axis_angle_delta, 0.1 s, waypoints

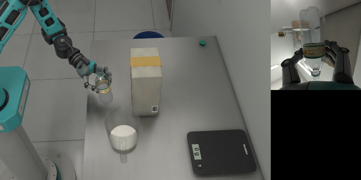R 507 -37 114, 68 -68 -26, 70 71 0, 48, tips 0 -36 121, 19 26 123, 0 27 123, -19 26 123. Camera 600 -778 976, 3 63 -77, 100 -5 -1

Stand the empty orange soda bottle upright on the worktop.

position: 0.1 0.0 -2.7; rotation: 0.90 0.15 -0.41 0.2; gripper: 3.3; thumb: 0.0 2.4 -0.6; index: 0.0 -1.3 -0.3; middle: 0.0 -1.4 -0.3; ring: 0.0 -1.3 -0.3
